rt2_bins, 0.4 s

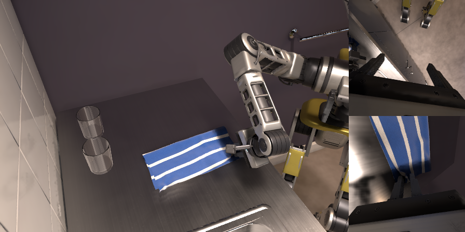R 389 -323 933, -42 -49 -76, -50 -58 64, 17. L 337 -55 1102, 0 0 -100, 0 100 0, 110. Camera 1041 -223 1637, -68 -33 -66, -41 91 -3

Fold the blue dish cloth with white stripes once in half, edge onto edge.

0 140 142 132 128 128 128 215 128 128 128 128 128 128 0
